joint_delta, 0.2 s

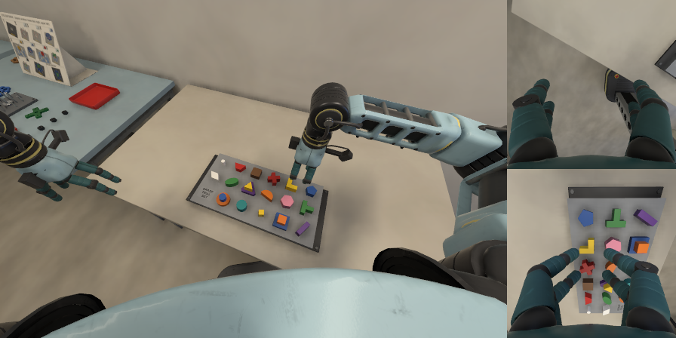R joints 77 58 -77 128 -94 96 97, 373 -181 139, 0 0 -100, -88 47 0, 33, tips 19 -25 131, 19 25 131, -19 24 131, -19 -24 131. L joints 87 91 -83 118 -88 94 -63, 378 399 164, 0 0 -100, 0 -100 0, 112, tips 19 66 131, 19 -66 131, -19 -66 131, -19 66 131. Torso joints 729. Base. Camera 123 -8 560, 55 -7 -83, -13 -99 0

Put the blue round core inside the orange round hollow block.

done
